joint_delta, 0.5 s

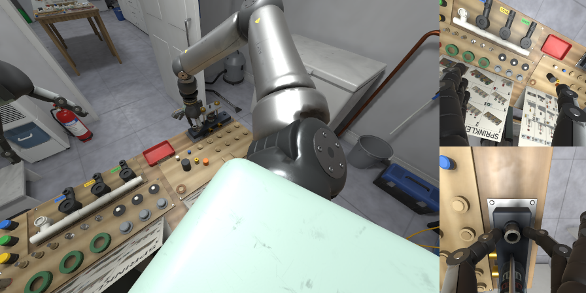R joints -55 126 23 93 -51 18 138, 512 -481 51, 0 0 -100, 97 -25 0, 30, tips 0 -25 145, 23 95 135, 0 23 146, -23 95 135. L joints 133 -14 -121 57 -83 57 -118, 557 -68 363, 0 0 -100, 0 -100 0, 126, tips 0 76 145, 23 -74 147, 0 -74 147, -23 -74 147. Torso joints 731. Camera 96 -67 623, 33 -52 -79, -84 -54 0

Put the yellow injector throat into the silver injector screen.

R573481498568449492533499t500500500i500507494m500501500r500507495
